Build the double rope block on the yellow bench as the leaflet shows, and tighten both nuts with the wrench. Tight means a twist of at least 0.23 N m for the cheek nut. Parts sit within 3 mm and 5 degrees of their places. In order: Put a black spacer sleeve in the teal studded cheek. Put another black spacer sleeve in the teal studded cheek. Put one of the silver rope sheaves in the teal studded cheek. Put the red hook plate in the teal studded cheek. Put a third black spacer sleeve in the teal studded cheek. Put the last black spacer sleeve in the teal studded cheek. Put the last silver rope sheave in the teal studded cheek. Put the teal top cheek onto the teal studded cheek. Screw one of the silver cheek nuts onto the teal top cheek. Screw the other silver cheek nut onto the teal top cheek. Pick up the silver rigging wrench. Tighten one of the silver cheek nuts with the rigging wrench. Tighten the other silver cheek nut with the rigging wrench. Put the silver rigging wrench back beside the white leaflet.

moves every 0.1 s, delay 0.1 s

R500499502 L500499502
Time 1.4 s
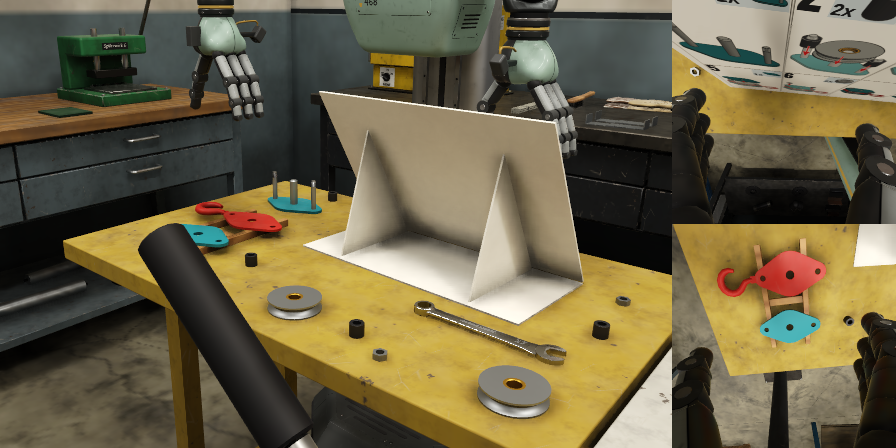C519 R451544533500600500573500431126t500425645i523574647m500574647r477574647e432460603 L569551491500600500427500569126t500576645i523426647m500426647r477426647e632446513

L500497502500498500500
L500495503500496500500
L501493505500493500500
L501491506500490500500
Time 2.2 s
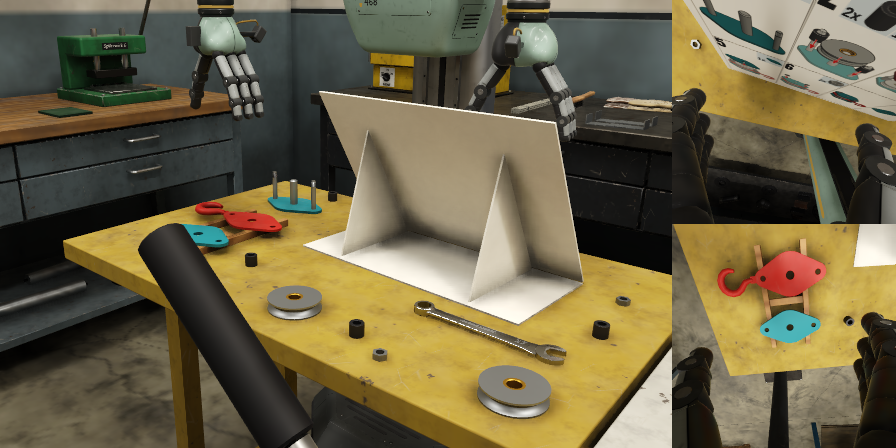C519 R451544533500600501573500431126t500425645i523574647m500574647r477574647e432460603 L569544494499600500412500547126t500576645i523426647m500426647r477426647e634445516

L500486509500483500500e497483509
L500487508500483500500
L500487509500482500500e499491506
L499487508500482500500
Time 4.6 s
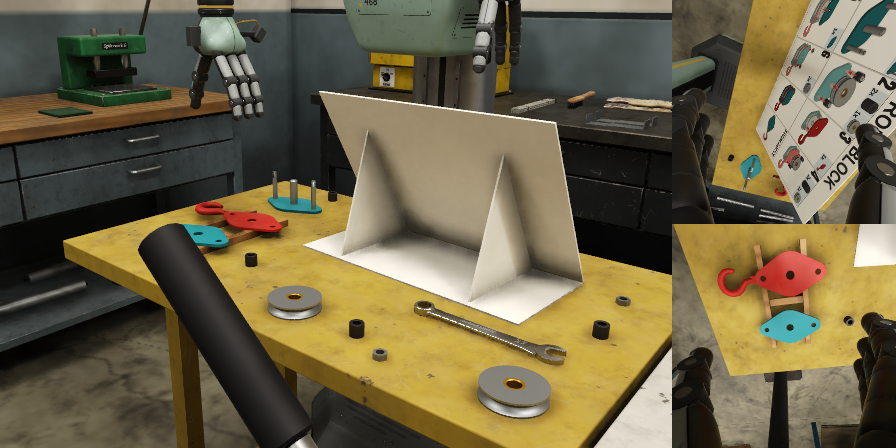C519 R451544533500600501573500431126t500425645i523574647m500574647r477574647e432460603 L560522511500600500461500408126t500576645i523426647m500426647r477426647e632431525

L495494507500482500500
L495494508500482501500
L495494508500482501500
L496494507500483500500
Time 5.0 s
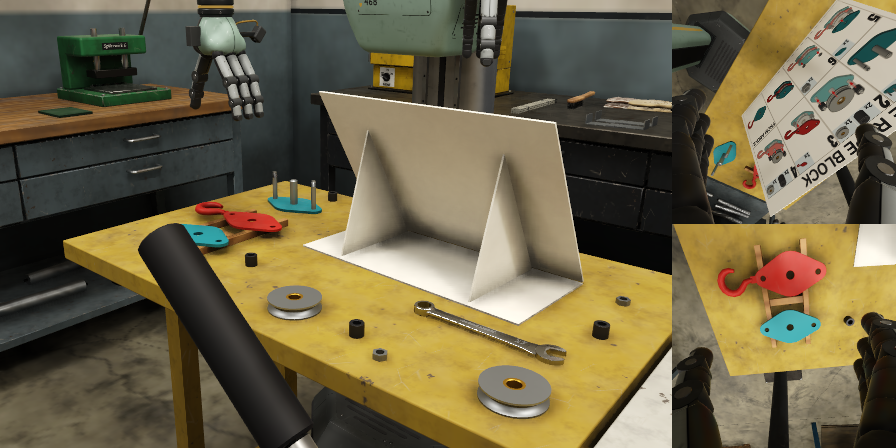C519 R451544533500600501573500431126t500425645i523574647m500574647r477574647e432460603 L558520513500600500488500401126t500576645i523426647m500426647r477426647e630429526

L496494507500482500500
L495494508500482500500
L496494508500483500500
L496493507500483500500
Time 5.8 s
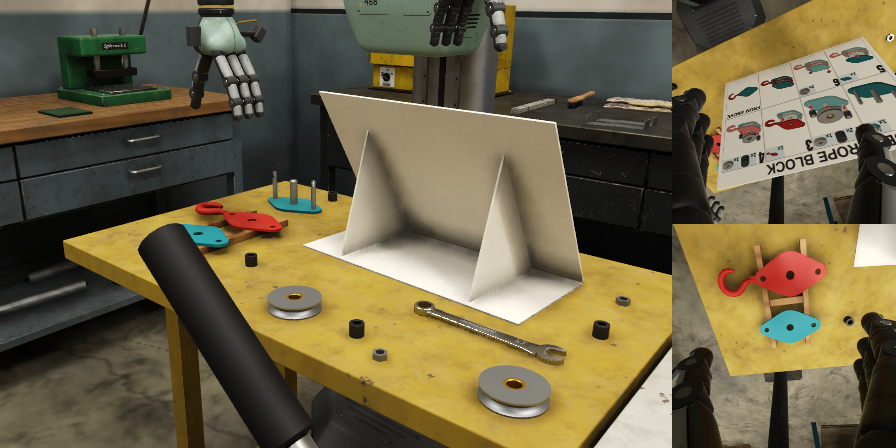C519 R451544533500600501573500431126t500425645i523574647m500574647r477574647e432460603 L553515518500600499542499409126t500576645i523426647m500426647r477426647e627425527

L496494506500484500500
L497495506500486500500
L497496506500490501500
L498497505500493501500
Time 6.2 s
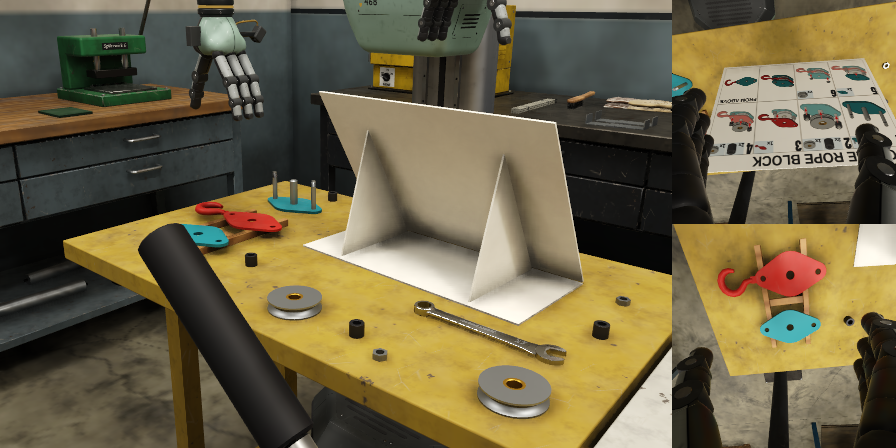C519 R451544533500600501573500431126t500425645i523574647m500574647r477574647e432460602 L551513520501600499562499422126t500576645i523426647m500426647r477426647e626423528

L499498504500495500500
hold
L500499502
hold
hold
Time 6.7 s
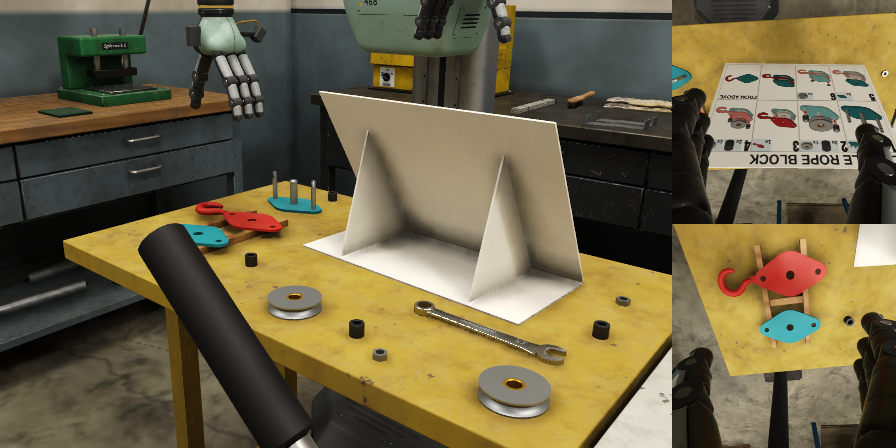C519 R451544533500600501573500431126t500425645i523574647m500574647r477574647e432460602 L551512520500600500567499425126t500576645i523426647m500426647r477426647e626423529

hold
hold
L500498503
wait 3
Ri500503499r500503499
Ri500511495r500511495
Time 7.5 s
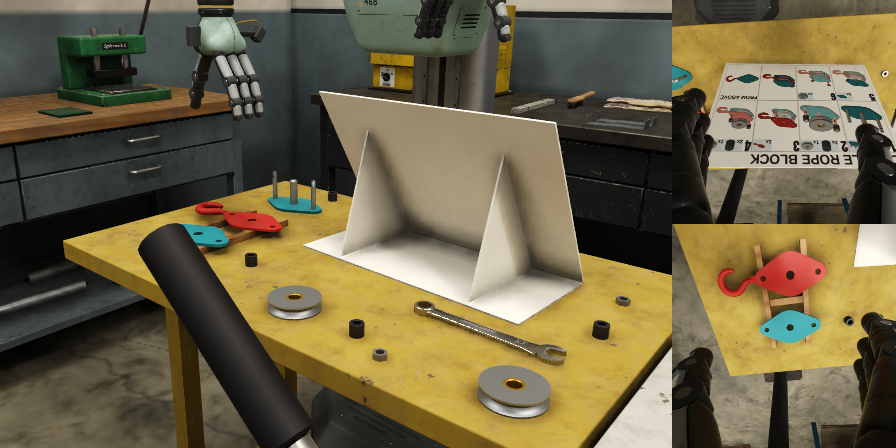C519 R451544533500600501573500431126t500425645i523574647m500574647r477574647e432460602 L551512521500600500566499425126t500576645i523426647m500426647r477426647e626422529

Ri500517491r500517491
Ri500519489r500519489
Ri500514491r500514491
Ri500512491r500512491
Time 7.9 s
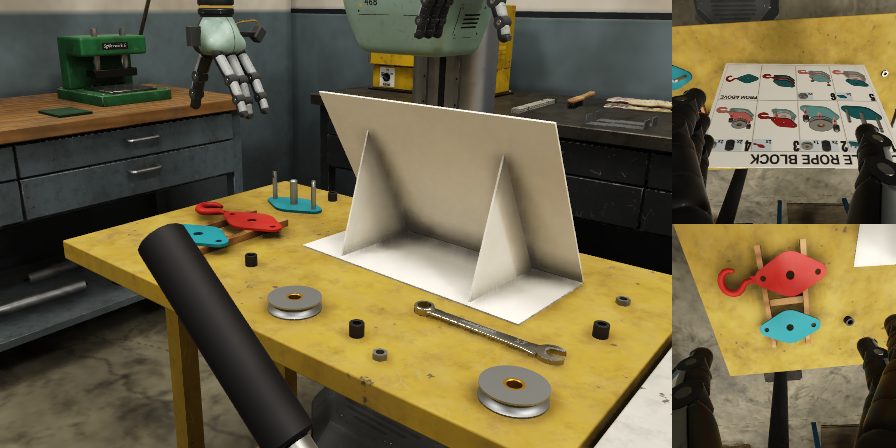C519 R451544533500600501573500431126t500425645i523591638m500574647r477591638e432460602 L551512521500600500566499425126t500576645i523426647m500426647r477426647e626422529

Ri500509493r500509493
hold
Ri500504497r500504497
R501500503500499500500t500504500m500496500
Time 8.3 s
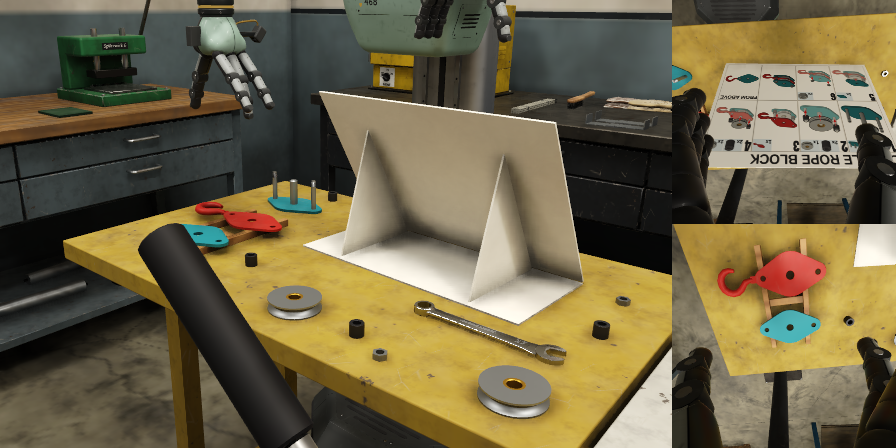C519 R451544533500600501573500431126t500424645i523602630m500574647r477602630e432460602 L551512521500600500566499425126t500576645i523426647m500426647r477426647e626422529

R502501505500497500500t500507500m500493500e500497501
R503502507499495500500t500510500m500490500
R505503509499494500500t500511500m500490500e498494505
R506504513500492500500t500510500m500490500e499491505
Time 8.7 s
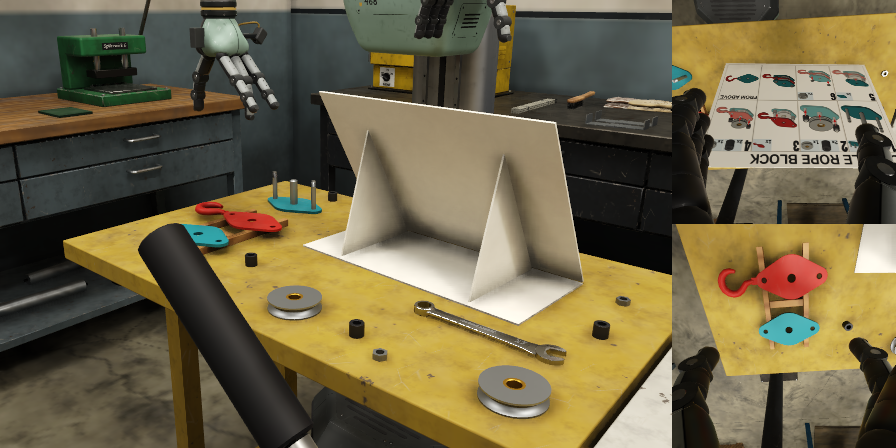C519 R452545534500600500576500436114t500432645i523603629m500565647r477603629e432459604 L551512521500600500566500425126t500576645i523426647m500426647r477426647e626422529

R507504515500489500500t500508500m500489500e499489506
R508505517500487500500t500506499m500489499e499488508
R510506519500486500500t500506499m500489499e499487509
R510506521500485500500t500506500m500490500
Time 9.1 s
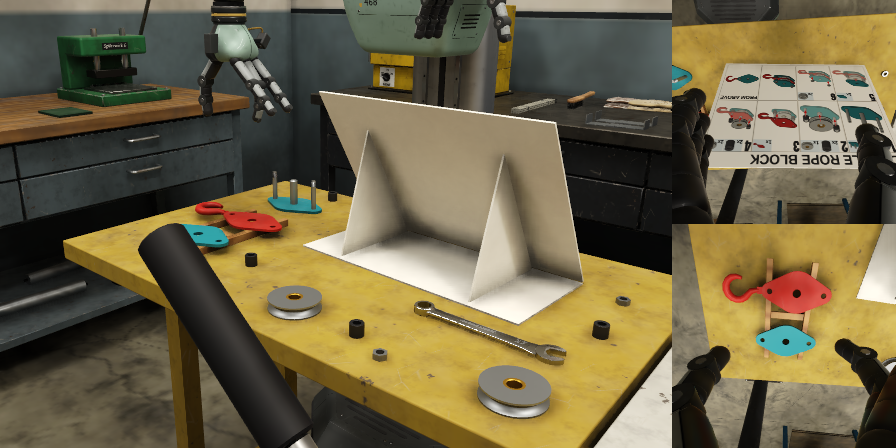C519 R455547541499600500587501450092t500442645i523603629m500552647r477603629e431454607 L551512521500600500566500425126t500576645i523426647m500426647r477426647e626423529

R510506521500484499500t500507500m500489500 L500499502
R510507521500484499500t500508500m500489500e495498508
R510508521500485500500t500509500m500488500
R510508520500485500500t500509499m500495500
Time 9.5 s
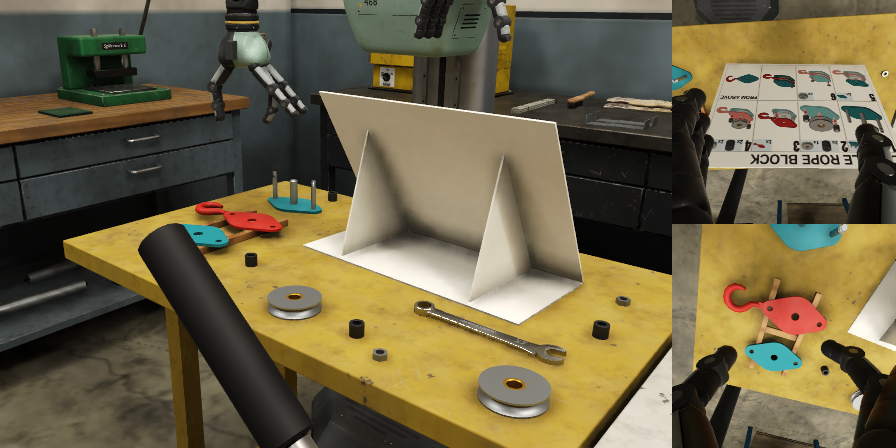C519 R460550549500600500596500472073t500449645i523603629m500540646r477603629e429452611 L551512521500600500566499425126t500576645i523426647m500426647r477426647e626423529

R510508520500484500500t500509499m500495500
R511507521500484500500t500509500
R511508521500485500500t500509500
R510508520500485500500t500505500
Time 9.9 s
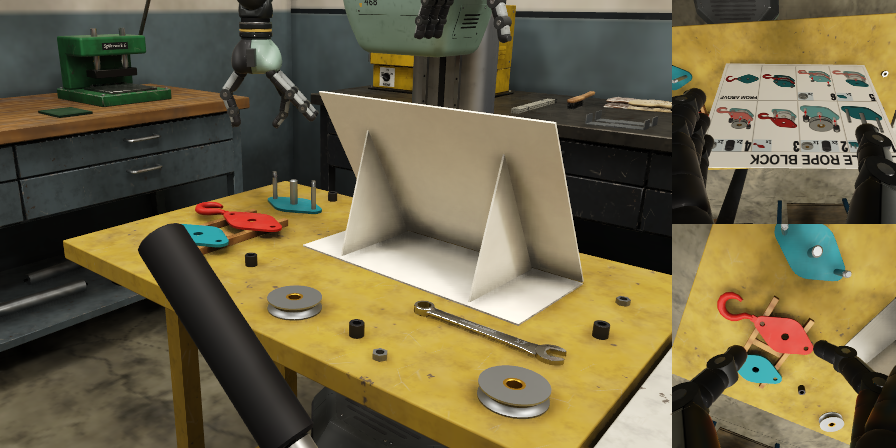C519 R465554558499600500600501496058t500458645i523603629m500534646r477603629e427452614 L551512521500600500566500425126t500576645i523426647m500426647r477426647e626423529

R510508521500484500500t500505500
R510507521500484500500t500501500m500498500
R510507521500485500500t500506499i500498501m500489498r500498501e498499504
R510507521500485499500t500501500i500499500m500500501r500499500
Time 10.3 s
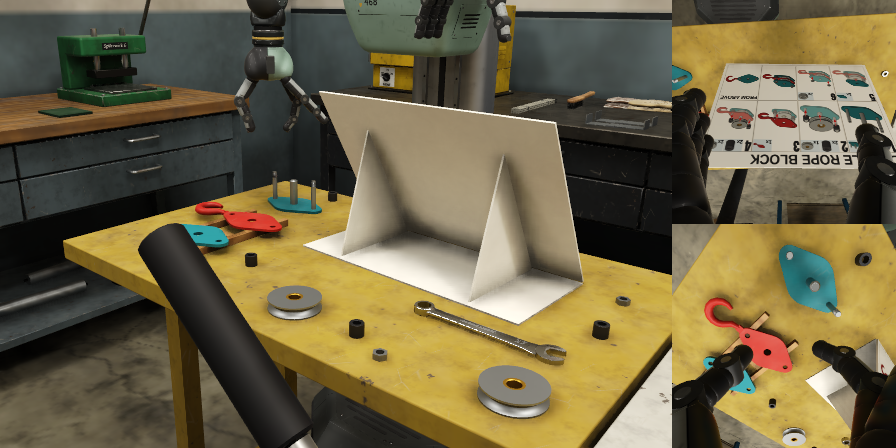C519 R469558567499600500598501520052t500463645i523603629m500533646r477603629e425453616 L551512521500600500566500425126t500576645i523426647m500426647r477426647e626423529

R511508521500484500500t500503500m500497500
R511508521500484500500t500501501i500502499m500505501r500502499e496510501
R511508520500484500500i500501500r500501500
R510508520500485500500i500501500r500501500
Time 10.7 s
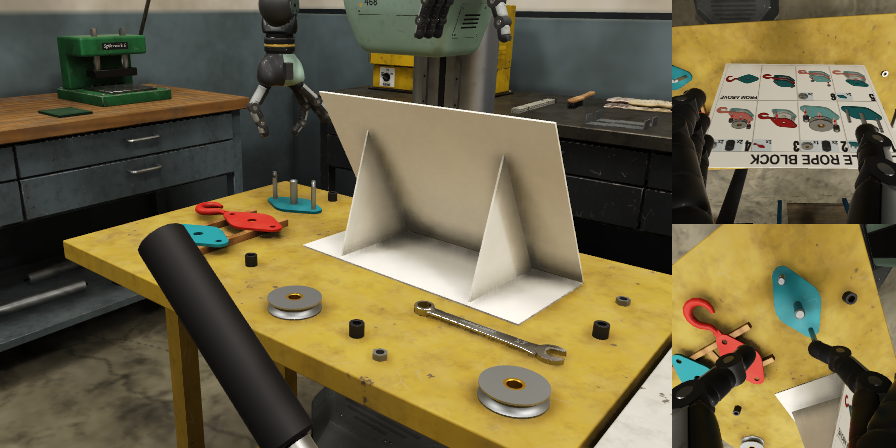C519 R474562575499600500590501543047t500465645i523603629m500530647r477603629e424455617 L551512521500600500566499425126t500576645i523426647m500426647r477426647e626423529

R511508521501485500500m500502500
R510507519500486500500
R509506517500487500500
R508505515500489500500
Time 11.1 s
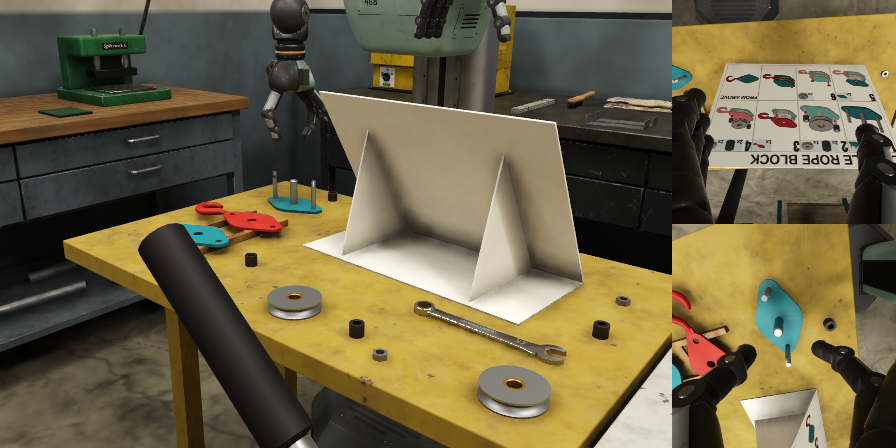C519 R478565583499600499579501562049t500466645i523602629m500533647r477602629e424457617 L551512521500600500566499425126t500576645i523426647m500426647r477426647e626423529

R507504512500491500500
R505503510500493500500
R503502508500495500500
R501501505500497500500
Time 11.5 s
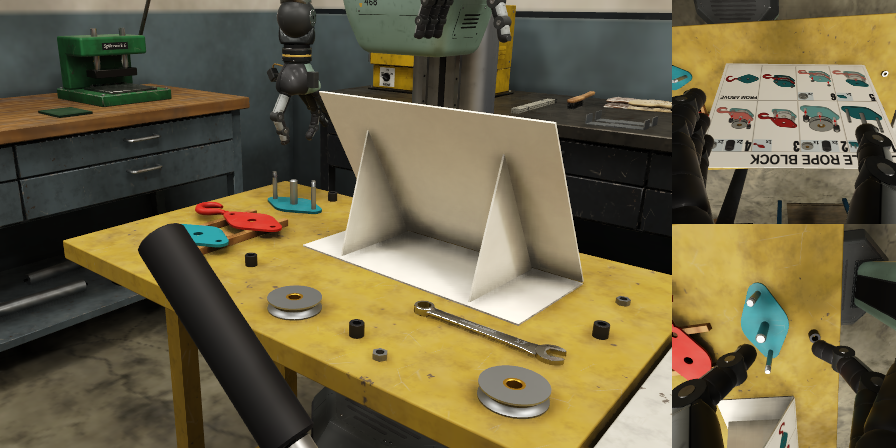C519 R481567588499600500570501571049t500466645i523602629m500533647r477602629e424459616 L551512521500600500566499425126t500576645i523426647m500426647r477426647e626423529

R501500503
hold
hold
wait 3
R500499502
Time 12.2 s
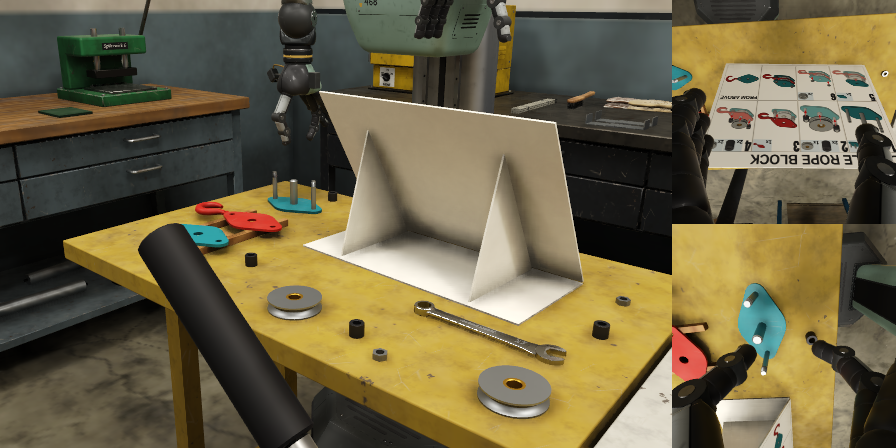C519 R481567589499600500569501573049t500466645i523602629m500533647r477602629e424459616 L551512521500600500566499425126t500576645i523426647m500426647r477426647e626423529

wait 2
R500500502t500501500
R502502501t500505500m500496500
R505504501t500506500m500495500
R508506501m500495500
R511507501t500502499m500498499
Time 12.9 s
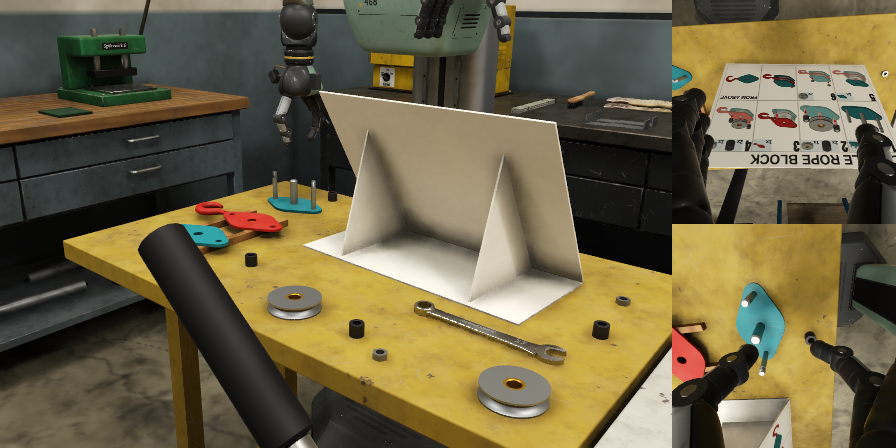C519 R482568589499600500569501573044t500468645i523602629m500530647r477602629e424460615 L551512521500600500566499425126t500576645i523426647m500426647r477426647e626423529

R514509500t500508498i500499501m500489498r500499501
R516512500t500502500i500500499m500499500r500500499e510509482
R518514500500500499500t500504499i500499500m500495499r500499500
R521516499t500498501i500501499m500503501r500501499
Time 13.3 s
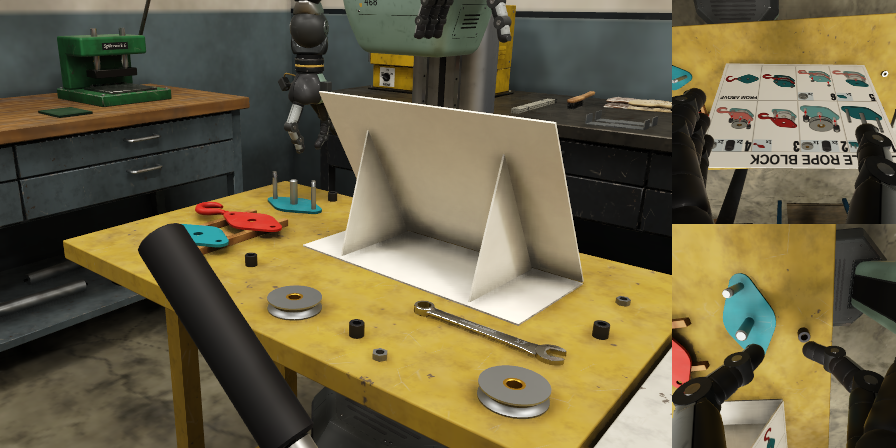C519 R488573588499600500569501573031t500474644i523602630m500523646r477602630e428463607 L551512521500600500566499425126t500576645i523426647m500426647r477426647e626423529

R521518499i500504496r500504496
R519520500i500504496r500504496
R514520500t500499500i500504496r500504496
R508519501i500502498r500502498
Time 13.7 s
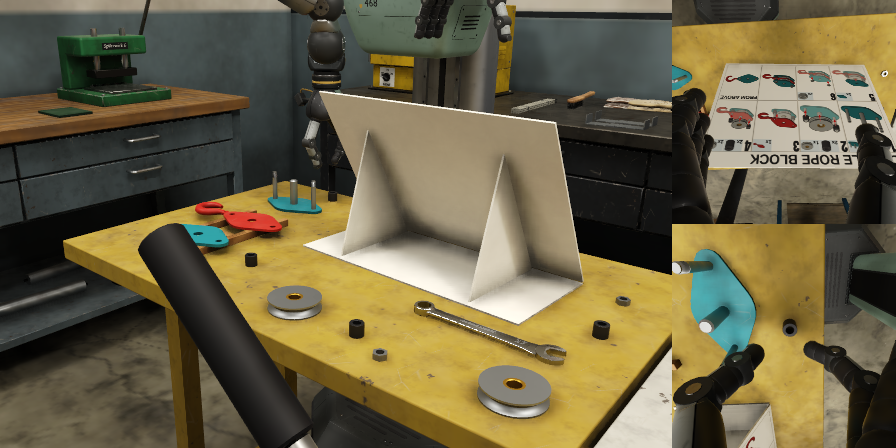C519 R497581587500600500569500573035t500473645i523600632m500526646r477600632e434471598 L551512521500600500566499425126t500576645i523426647m500426647r477426647e626423529

R503516501
R500513502
R500510501
R500507501
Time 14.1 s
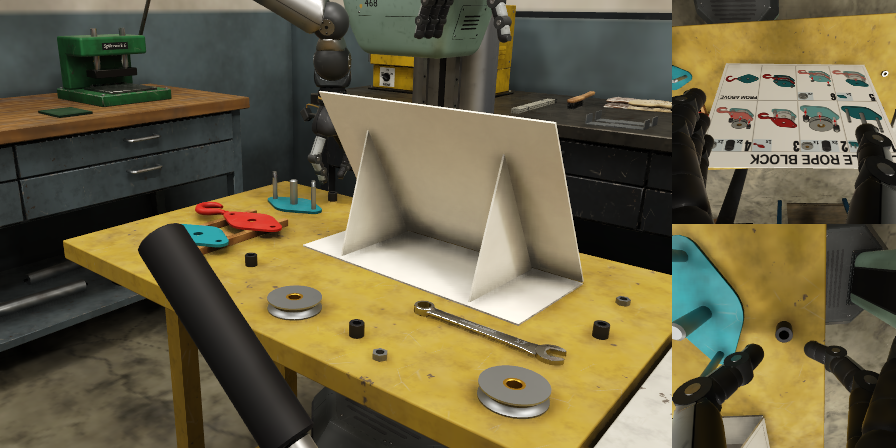C519 R499588587500600500569500573035t500472645i523599633m500526647r477599633e436478595 L551512521500600500566499425126t500576645i523426647m500426647r477426647e626423529

Ri500503498r500503498
hold
R500500501i500504496r500504496
hold
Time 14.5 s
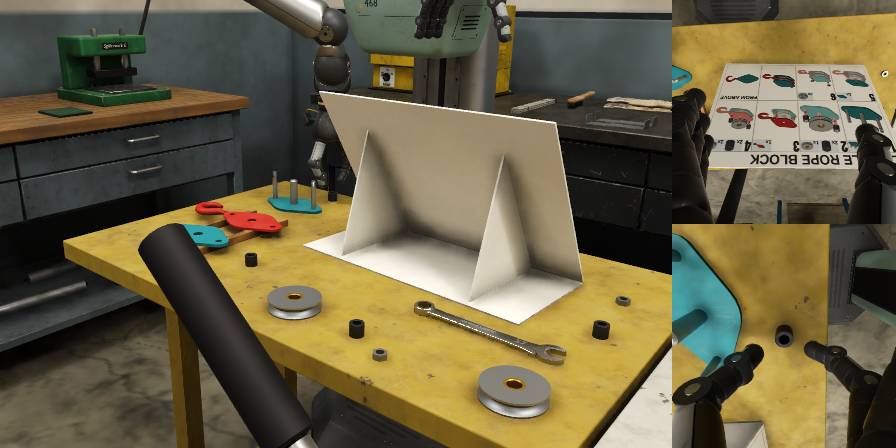C519 R499590587500600500569500573035t500472645i523600632m500526647r477600632e436480595 L551512521500600500566499425126t500576645i523426647m500426647r477426647e626423529

R500500502i500502498r500502498
R501502502
R501505502
R501510501e503504497
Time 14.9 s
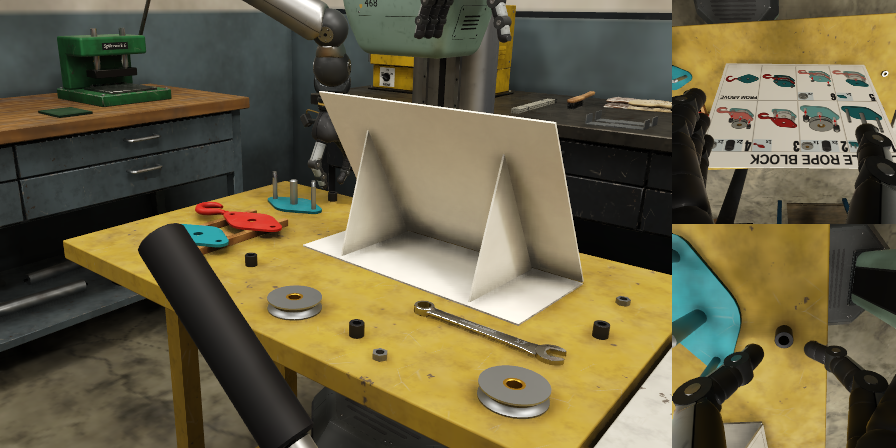C519 R499591587500600500569500573035t500472645i523603629m500526647r477603629e436481595 L551512521500600500566499425126t500576645i523426647m500426647r477426647e626423529

R500512502
R500511502
R500509501
R500506501
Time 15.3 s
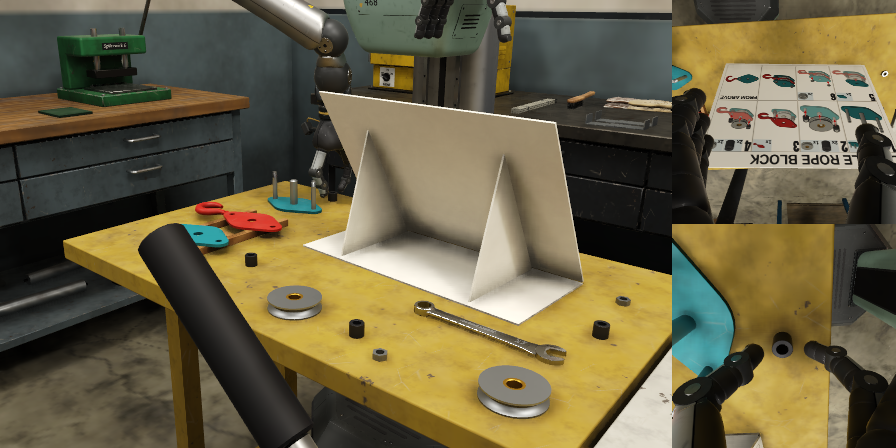C519 R499596587500600500569500573035t500472645i523603629m500526647r477603629e437484594 L551512521500600500566500425126t500576645i523426647m500426647r477426647e626423529

R500503502
hold
R501500501
hold
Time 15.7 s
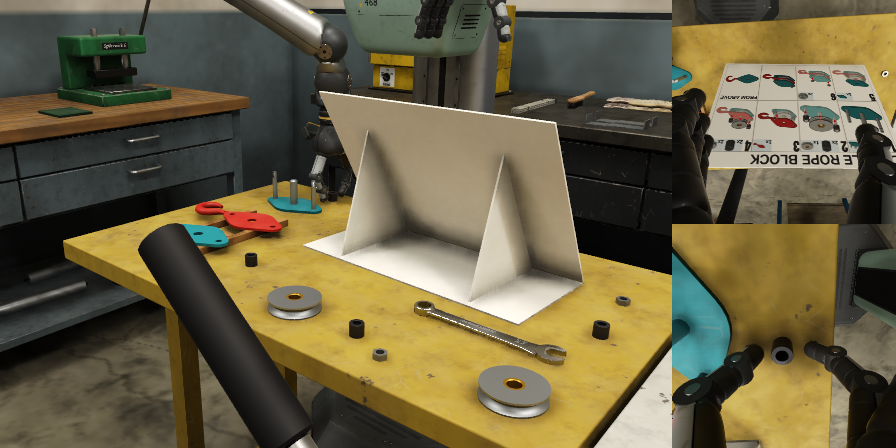C519 R499598588500600500569500573035t500472645i523603629m500526647r477603629e437485594 L551512521500600500566499425126t500576645i523426647m500426647r477426647e626423529

R500500501
Rt500502500m500498500
Rt500505500m500495500
hold
Rt500505500m500495500
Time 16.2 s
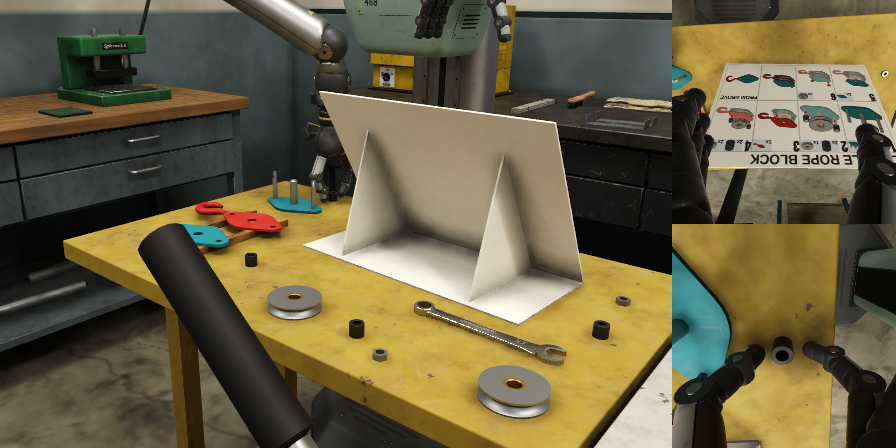C519 R499598587500600500569500573031t500475645i523603629m500523647r477603629e438485594 L551512521500600500566499425126t500576645i523426647m500426647r477426647e626423529

Rt500505500m500495500
Rt500505500m500495500
Rt500505500m500495500
Rt500505500m500495500
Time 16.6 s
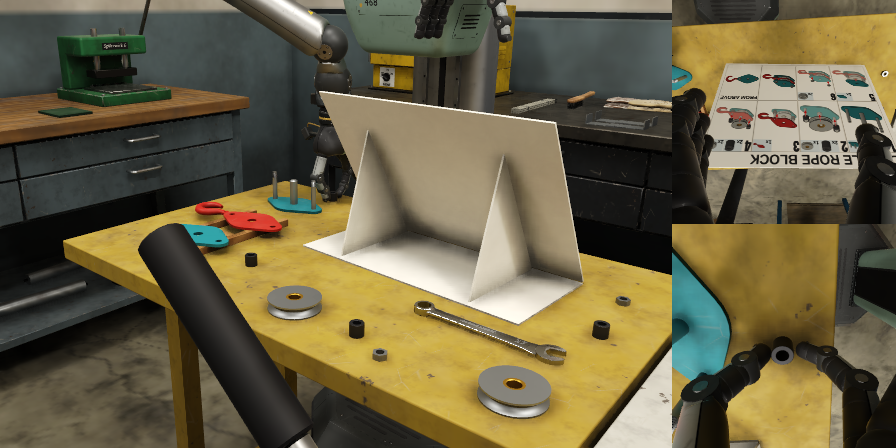C519 R499598587500600500569500573020t500480645i523603629m500518647r477603629e438485594 L551512521500600500566499425126t500576645i523426647m500426647r477426647e626423529

Rt500505500m500495500
Rt500503499i500499501m500495498r500499501
Rt500507497i500495504m500488495r500495504
Rt500512494i500494505m500481491r500494505
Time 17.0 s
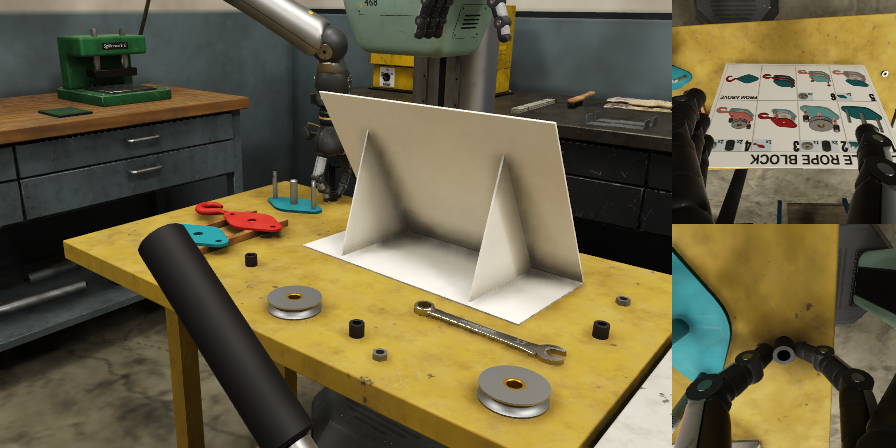C519 R499598587500600500569500573016t500482645i523602629m500516647r477602629e438485594 L551512521500600500566499425126t500576645i523426647m500426647r477426647e626423529

Ri500494505r500494505
Rt500513495i500494505m500481492r500494505
Ri500494505r500494505
Ri500493505r500493505
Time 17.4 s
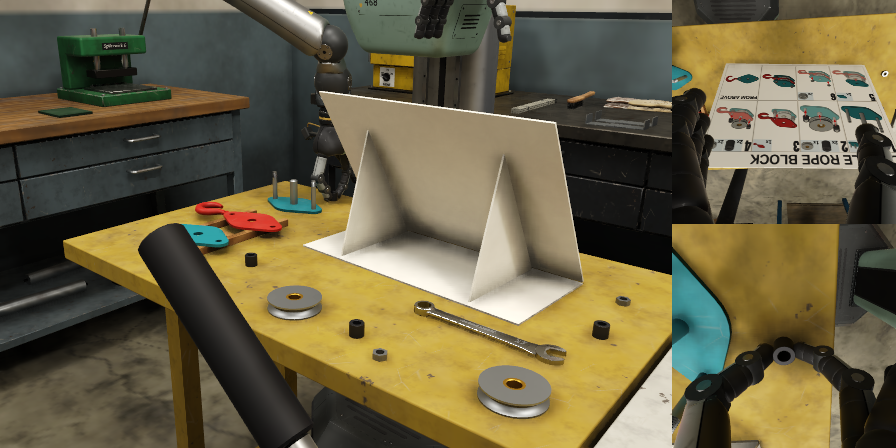C519 R499598587500600500569500573014t500483644i523595635m500515646r477595635e438485594 L551512521500600500566499425126t500576645i523426647m500426647r477426647e626423529

Ri500493504r500493504
R500499502i500493504r500493504
R500496502i500493504r500493504
R500492501i500493504r500493504
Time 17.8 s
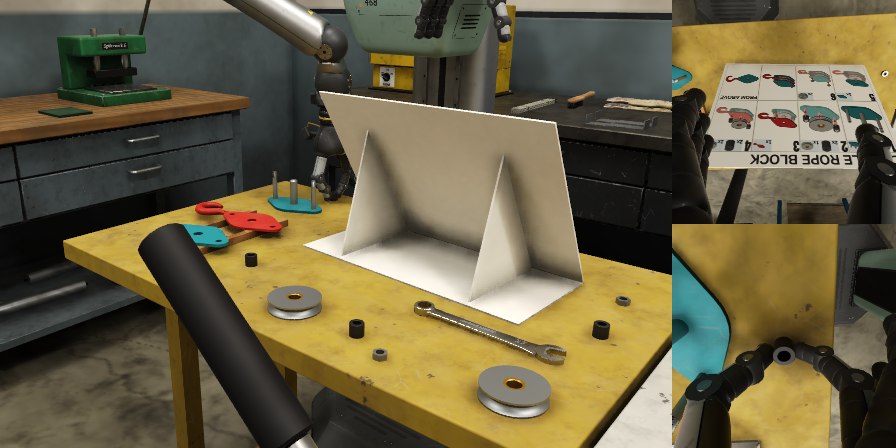C519 R499598588500600500569500573014t500483644i523587640m500515646r477587640e438485594 L551512521500600500566499425126t500576645i523426647m500426647r477426647e626423529

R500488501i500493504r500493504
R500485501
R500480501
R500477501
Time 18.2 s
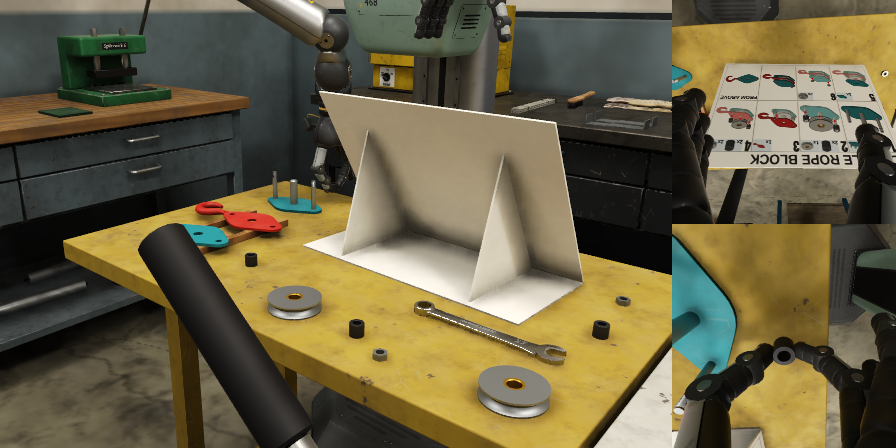C519 R499592587500600500569500573014t500483644i523580644m500515646r477580644e437482594 L551512521500600500566499425126t500576645i523426647m500426647r477426647e626423529

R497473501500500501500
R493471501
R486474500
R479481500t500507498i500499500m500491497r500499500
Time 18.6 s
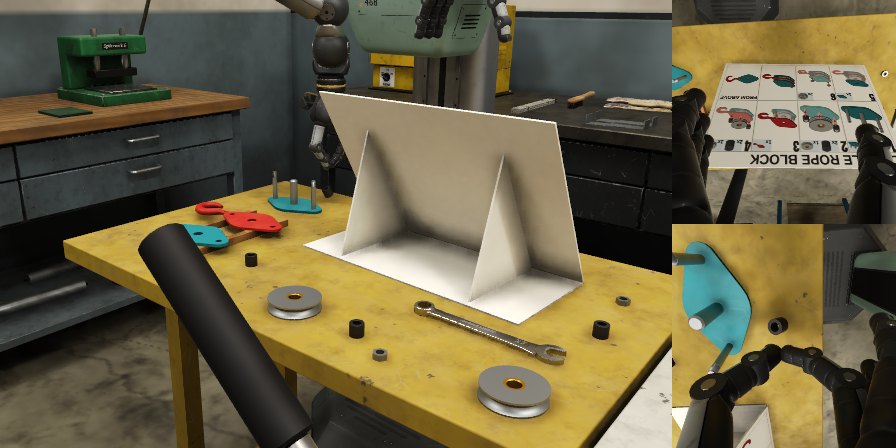C519 R497580587499600500569501573000t500490642i523579645m500503642r477579645e436472596 L551512521500600500566500425126t500576645i523426647m500426647r477426647e626423529

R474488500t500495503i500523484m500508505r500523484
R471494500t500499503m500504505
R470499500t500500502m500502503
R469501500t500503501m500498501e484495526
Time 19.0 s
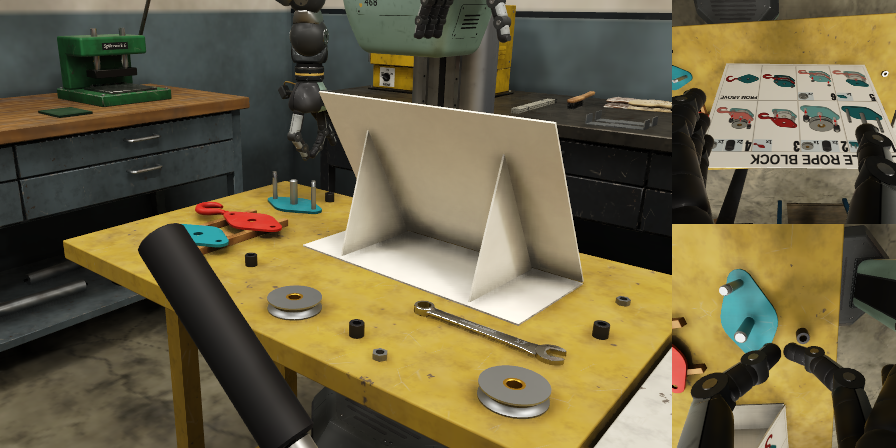C519 R485576587500600500569500573002t500488644i523598633m500508646r477598633e427466607 L551512521500600500566499425126t500576645i523426647m500426647r477426647e626423529

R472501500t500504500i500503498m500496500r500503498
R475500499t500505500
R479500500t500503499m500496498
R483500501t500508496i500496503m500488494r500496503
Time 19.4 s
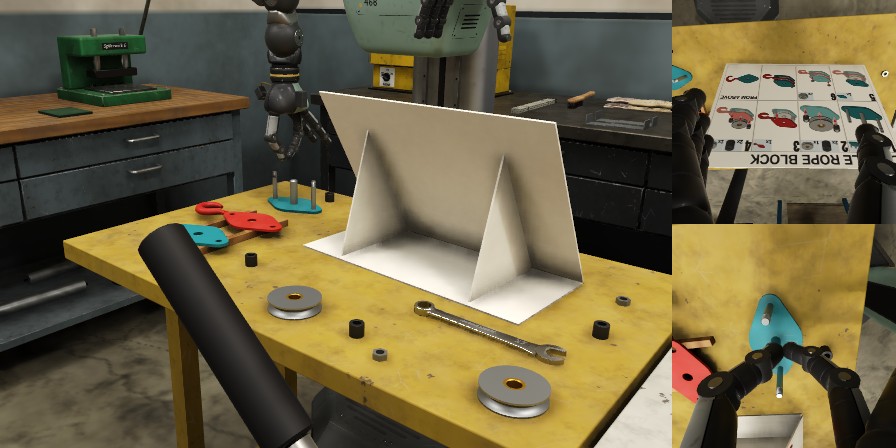C519 R473576586500600500569500573000t500491645i523603629m500506647r477603629e421465618 L551512521500600500566500425126t500576645i523426647m500426647r477426647e626423529

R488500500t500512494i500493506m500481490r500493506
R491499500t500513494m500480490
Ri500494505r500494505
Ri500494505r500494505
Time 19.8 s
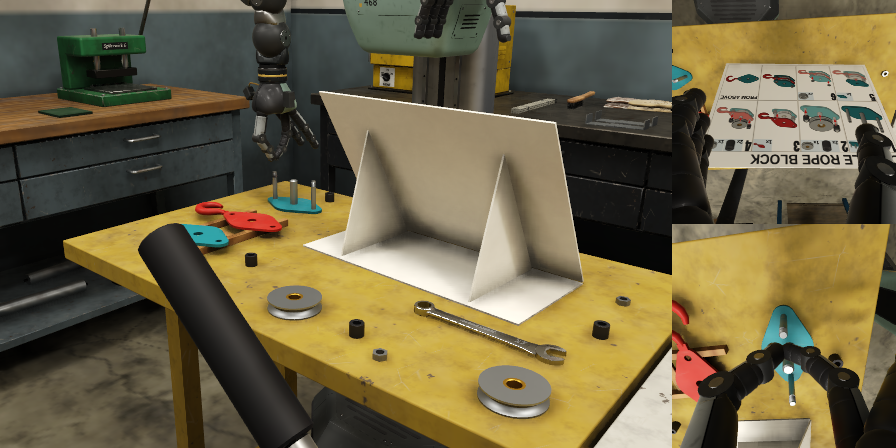C519 R468576586499600500569500573000t500492644i523597634m500504646r477597634e419465623 L551512521500600500566499425126t500576645i523426647m500426647r477426647e626423529

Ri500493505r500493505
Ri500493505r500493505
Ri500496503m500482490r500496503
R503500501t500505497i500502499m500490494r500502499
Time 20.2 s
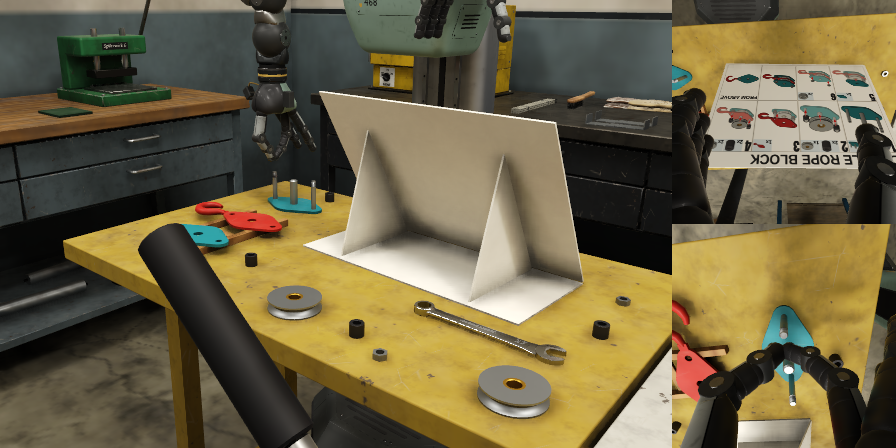C519 R468576586499600500569500573000t500492644i523590639m500504646r477590639e419465623 L551512521500600500566499425126t500576645i523426647m500426647r477426647e626423529

R507500501t500492500i500507495m500507499r500507495
R512499502t500483500i500509493m500518500r500509493
R516499502t500483501m500519501
R520499501
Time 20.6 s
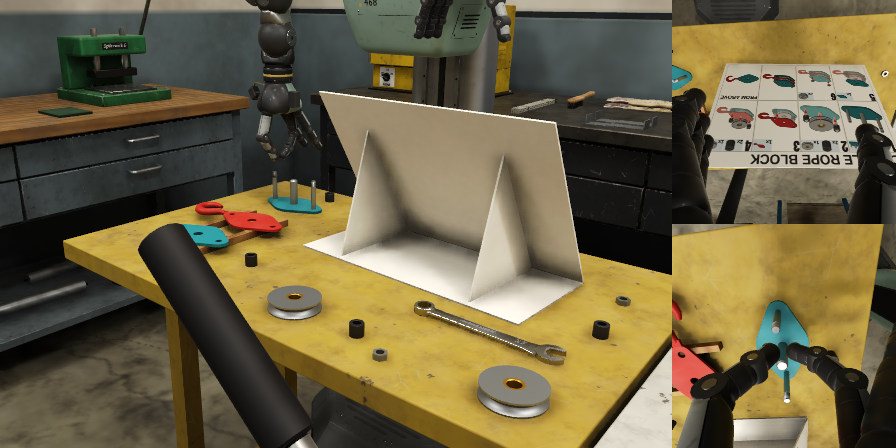C519 R472576586499600500569501573011t500484644i523595635m500514646r477595635e420465620 L551512521500600500566499425126t500576645i523426647m500426647r477426647e626423529

R523499500i500504497r500504497
R527499501t500497500i500504497r500504497
R531498502i500504497r500504497e516500474
R533499503i500504496r500504496
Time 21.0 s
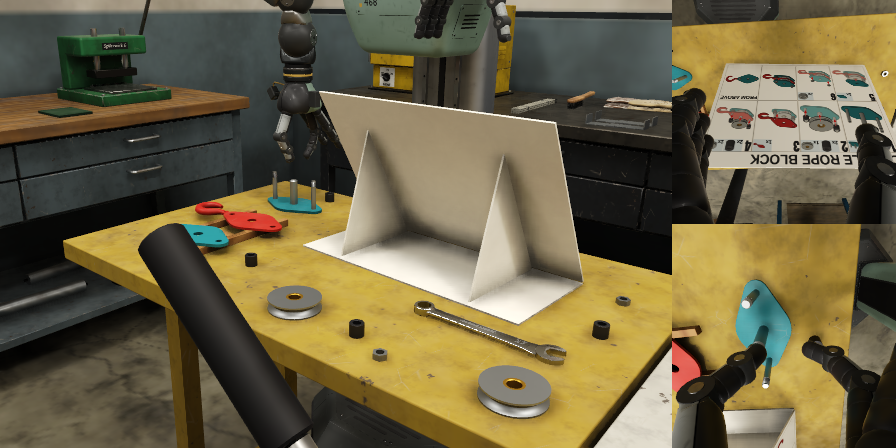C519 R483576586499600500569501573031t500475645i523599632m500524647r477599632e424466612 L551512521500600500566499425126t500576645i523426647m500426647r477426647e626423529

R533503502i500503497r500503497
R528511502500500499500
R520518502
R511522503
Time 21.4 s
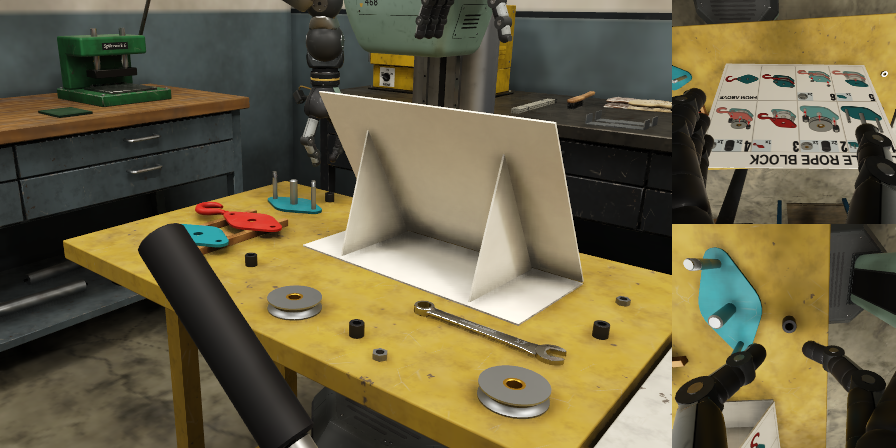C519 R496579586500600500569500573032t500475645i523602629m500524647r477602629e433469599 L551512521500600500566500425126t500576645i523426647m500426647r477426647e626423529

R504522502
R501519501
R500516501e502511497
R500512500
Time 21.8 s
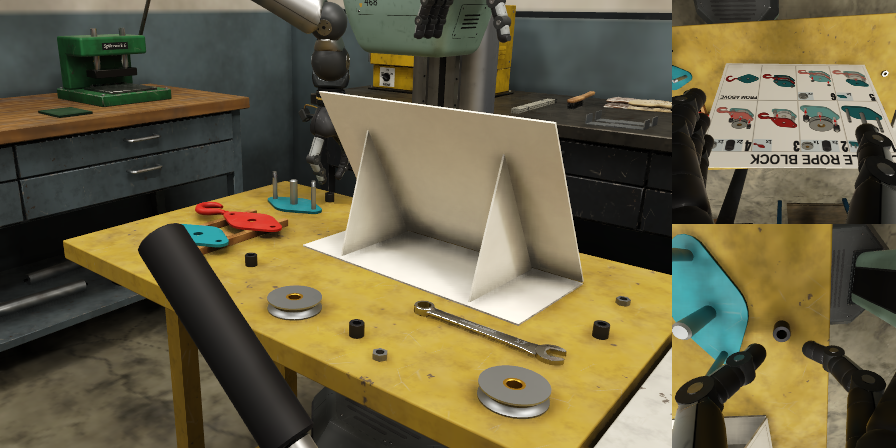C519 R498589586500600500569500573032t500475645i523602629m500524647r477602629e436478595 L551512521500600500566499425126t500576645i523426647m500426647r477426647e626423529

R500508500
R500504502
hold
hold
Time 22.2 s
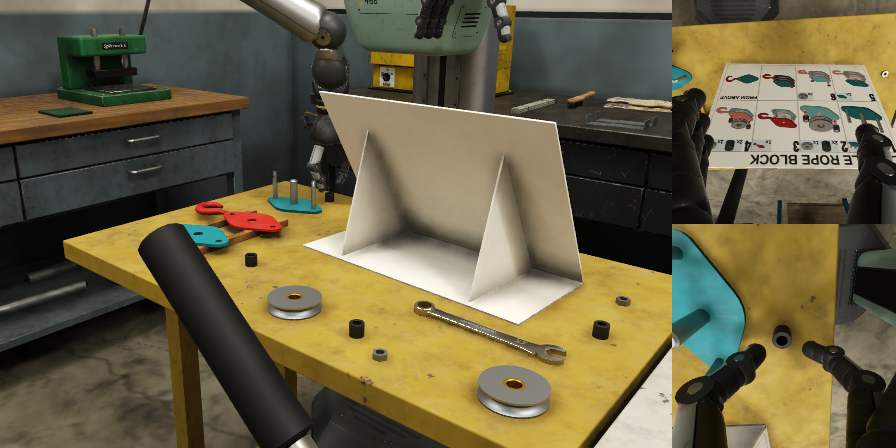C519 R498592586500600500569500573032t500475645i523602629m500524647r477602629e436480595 L551512521500600500566500425126t500576645i523426647m500426647r477426647e626422528

hold
R499502500
R499505500
R499508501
R500509502
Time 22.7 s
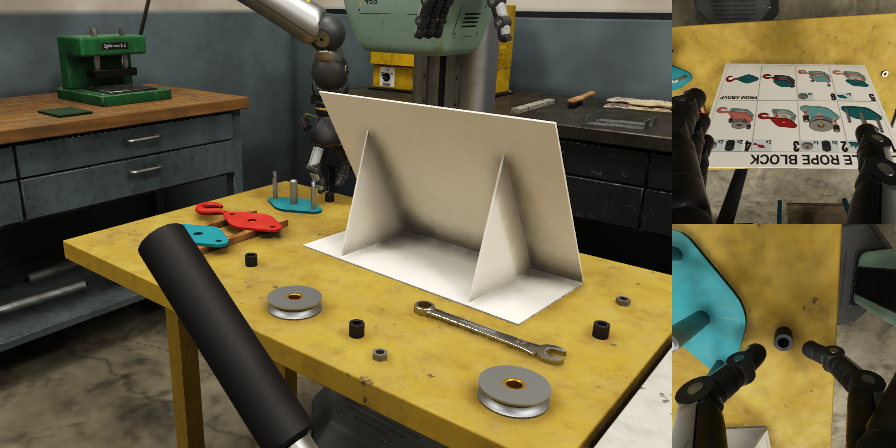C519 R498593586500600500569500573032t500475645i523602629m500524647r477602629e436481595 L551512521500600500566499425126t500576645i523426647m500426647r477426647e626422528

R500509502
R500508501
R500505501
R500503501
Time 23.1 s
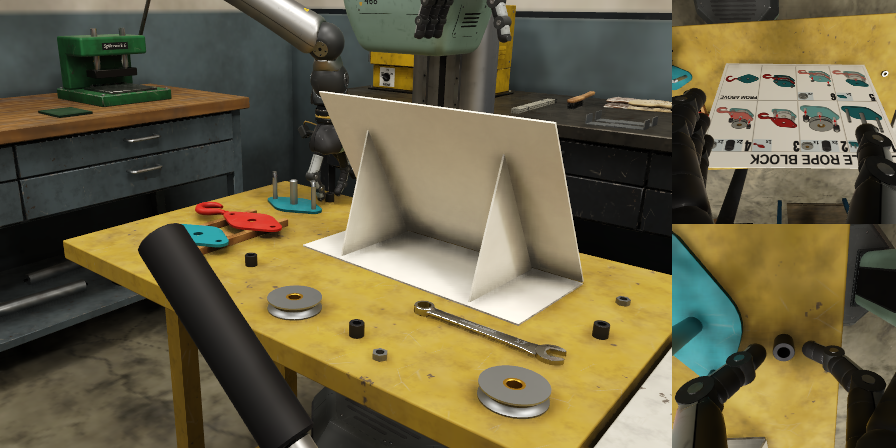C519 R498597586500600500569500573032t500475645i523602629m500524647r477602629e436485595 L551512521500600500566499425126t500576645i523426647m500426647r477426647e626422528

hold
hold
R500500502
hold
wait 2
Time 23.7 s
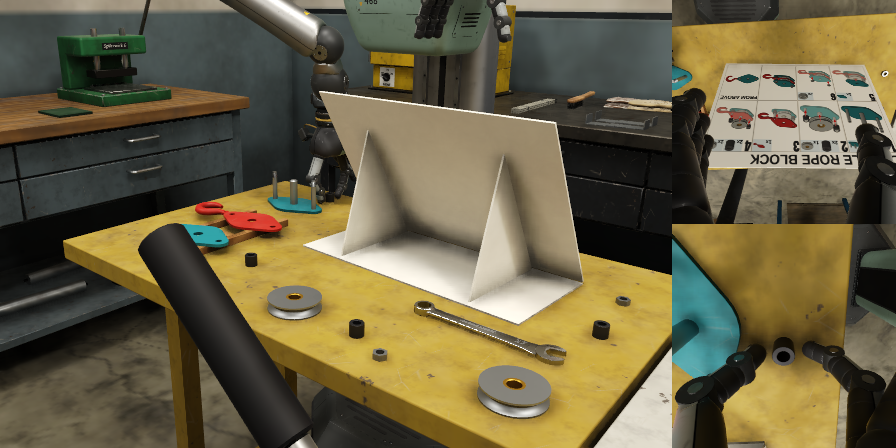C519 R498598586500600500569500573032t500475645i523602629m500524647r477602629e436486595 L551512521500600500566499425126t500576645i523426647m500426647r477426647e626422528

Rt500504500m500496500
Rt500505500m500495500
Rt500505500m500495500
Rt500505500m500495500
Rt500505500m500495500
Rt500505500m500495500
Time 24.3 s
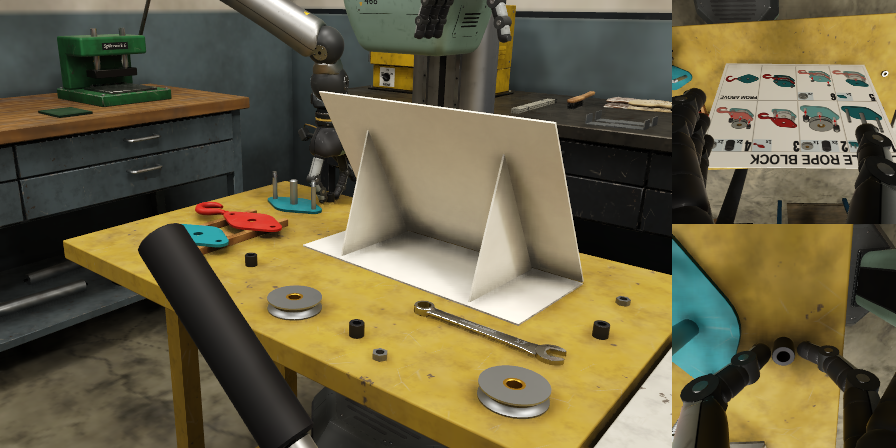C519 R498598586500600500569500573022t500479645i523602629m500519647r477602629e436486595 L551512521500600500566499425126t500576645i523426647m500426647r477426647e626422528

Rt500505500m500495500
Rt500502499m500497499
Rt500504498i500495504m500493497r500495504
Ri500494505r500494505
